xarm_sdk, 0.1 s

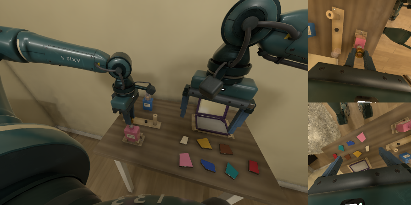R 352 14 1016, 0 0 -100, 0 100 0, 110. L 332 266 918, 0 1 -100, -97 -24 0, 25. Base. Camera 106 40 1228, 71 37 -60, 47 -88 0
right.set_servo_cartesian([351.9, 14.4, 1015.7, 179.9, 0.0, 180.0])
right.set_gripper_position(850)
left.set_servo_cartesian([332.5, 266.1, 918.4, -179.8, 0.3, -76.3])
left.set_gripper_position(190)
base.move(0.0, 0.0, 0.0)

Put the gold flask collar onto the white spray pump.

left.set_servo_cartesian([333.4, 266.6, 912.6, -179.8, 0.2, -76.3])
left.set_gripper_position(144)
base.move(-0.2, -0.1, 0.0)
